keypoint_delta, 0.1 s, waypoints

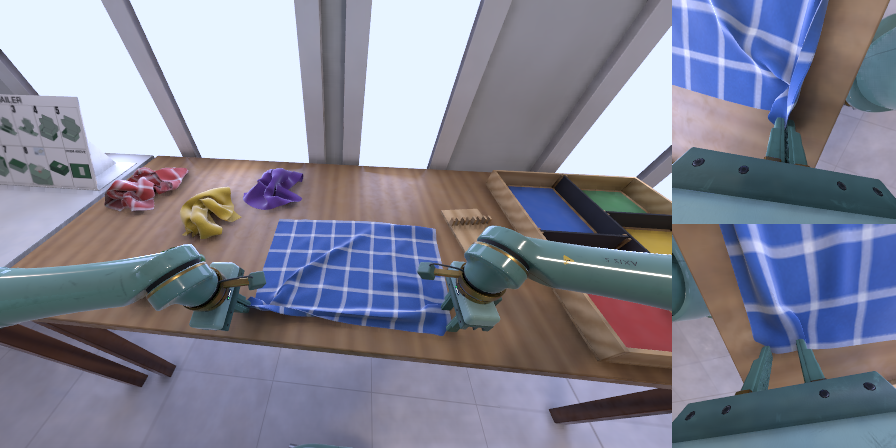R 241 476 199, 0 100 0, 9 0 100, 34. L -201 475 220, 10 97 24, -6 24 -97, 2. Base. Head 5 45. Camera 494, 0 71 71, 100 0 0

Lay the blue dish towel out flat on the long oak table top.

R502488501500500503499500494 L480507486538491512536485520 B500500500 E500500
